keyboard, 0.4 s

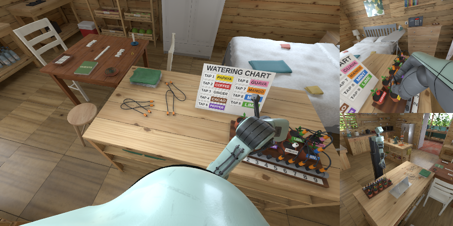R 379 475 320, 14 74 66, 98 -1 -20, 0, tips 16 44 147, 22 69 149, 8 54 75, -14 52 67. Base. Camera 1575, 0 79 61, 100 0 0

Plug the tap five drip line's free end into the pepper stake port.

> d4 r9 w2 i1
